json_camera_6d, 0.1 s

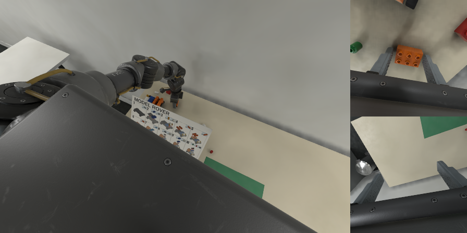R 568 183 222, 0 47 88, -85 -47 25, 110. L 5 -97 973, 0 47 88, 23 -86 46, 61. Base. Head 32 62. Camera 831, 0 -47 -88
{"right": {"position": [0.568, 0.183, 0.222], "rotation": [-0.529, 0.749, -0.399, -0.848, -0.468, 0.247], "gripper": 0.110}, "left": {"position": [0.005, -0.097, 0.973], "rotation": [-0.973, -0.204, 0.111, 0.233, -0.859, 0.457], "gripper": 0.061}, "base": [0.000, 0.000, 0.000], "head": [0.557, 1.080]}

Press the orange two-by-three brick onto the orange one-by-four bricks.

{"right": {"position": [0.568, 0.182, 0.222], "rotation": [-0.529, 0.748, -0.399, -0.848, -0.468, 0.247], "gripper": 0.110}, "left": {"position": [0.004, -0.097, 0.973], "rotation": [-0.972, -0.205, 0.111, 0.233, -0.859, 0.457], "gripper": 0.061}, "base": [0.000, 0.000, 0.000], "head": [0.556, 1.080]}
